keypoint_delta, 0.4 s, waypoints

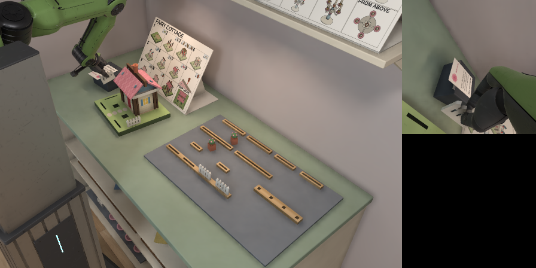R -404 901 1475, 47 84 26, -45 -3 89, 0, tips 15 39 124, 16 55 125, 7 45 63, -10 43 55. Base. Camera 1859, 1 64 77, 100 -1 0

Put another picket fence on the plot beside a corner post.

R510514506484513480478514487t502512496i502489496m500500501r500500500 B500500500
